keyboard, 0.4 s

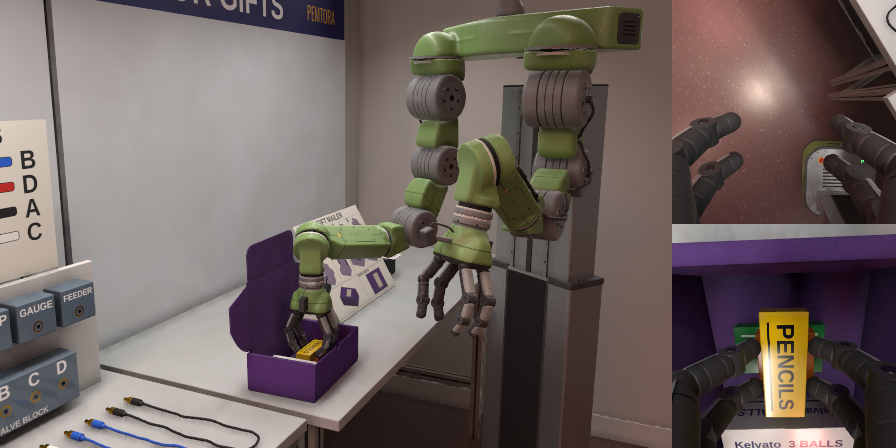R -58 585 1452, -1 100 -1, 92 1 -40, 36, tips 18 -26 147, 18 27 146, -18 26 147, -18 -26 147. L 175 350 984, -23 97 -13, -48 1 88, 70, tips 19 43 147, 18 -42 147, -18 -43 147, -18 43 147. Base. Camera 635, 0 20 98, 100 0 0

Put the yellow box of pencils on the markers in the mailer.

R> z13 thumb 0 -3 0 index 0 2 0 middle 0 3 0 ring 0 -3 0
